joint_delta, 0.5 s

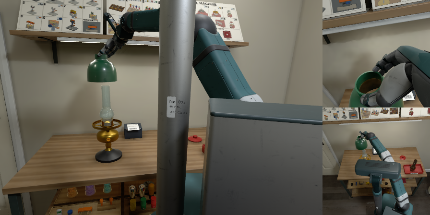R joints -52 28 55 38 63, 483 610 541, -9 76 -64, 99 12 0, 51, tips 14 12 124, 20 79 125, 4 78 125. Torso joints 618. Camera -349 129 504, 95 21 -23, 22 -97 2

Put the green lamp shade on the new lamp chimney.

R508494508498499485t502518498i501489499m500493499
